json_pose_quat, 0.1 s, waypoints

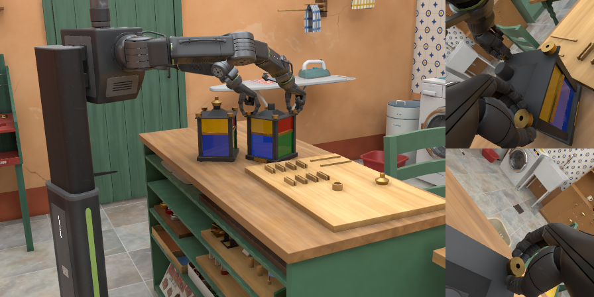R 701 -270 191, -2 -1 -100, 100 -5 -2, 24, tips 12 22 104, 20 58 105, 5 58 105, -8 34 53, -18 33 47. L 559 -166 191, -2 0 -100, -87 49 2, 26, tips 13 -20 104, 20 -59 105, 5 -59 105, -8 -34 54, -18 -33 49. Base. Camera -747 -1565 572, 62 74 -26, 76 -65 -3
{"right": {"position": [0.701, -0.270, 0.191], "rotation": [0.005, -0.724, -0.690, 0.011], "gripper": 0.024, "thumb": [0.012, 0.022, 0.104], "index": [0.020, 0.058, 0.105], "middle": [0.005, 0.058, 0.105], "ring": [-0.008, 0.034, 0.053], "little": [-0.018, 0.033, 0.047]}, "left": {"position": [0.559, -0.166, 0.191], "rotation": [0.006, 0.505, -0.863, -0.006], "gripper": 0.026, "thumb": [0.013, -0.020, 0.104], "index": [0.020, -0.059, 0.105], "middle": [0.005, -0.059, 0.105], "ring": [-0.008, -0.034, 0.054], "little": [-0.018, -0.033, 0.049]}, "base": [0.000, 0.000, 0.000]}

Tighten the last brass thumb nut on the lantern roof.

{"right": {"position": [0.703, -0.272, 0.192], "rotation": [-0.001, -0.475, -0.880, 0.001], "gripper": 0.005, "thumb": [0.012, 0.026, 0.104], "index": [0.020, 0.053, 0.106], "middle": [0.005, 0.053, 0.105], "ring": [-0.008, 0.034, 0.056], "little": [-0.018, 0.033, 0.050]}, "left": {"position": [0.561, -0.167, 0.192], "rotation": [-0.002, 0.748, -0.663, 0.003], "gripper": 0.019, "thumb": [0.013, -0.022, 0.104], "index": [0.020, -0.053, 0.105], "middle": [0.005, -0.052, 0.105], "little": [-0.018, -0.033, 0.050]}}
